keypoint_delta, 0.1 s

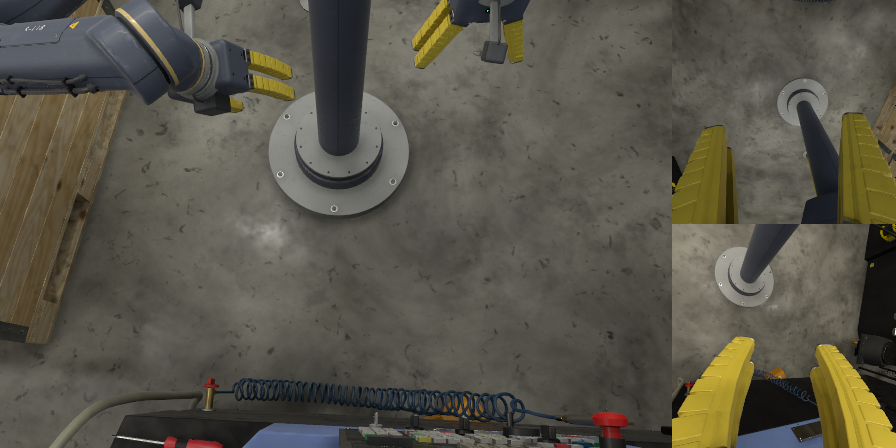R -110 661 412, 37 86 35, 92 -39 -1, 65. L 192 669 479, 0 100 0, -100 0 -7, 110. Camera 1873, 0 95 30, 100 0 0

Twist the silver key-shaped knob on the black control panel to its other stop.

R484539460594452524510468508 L500500500500500500500500500
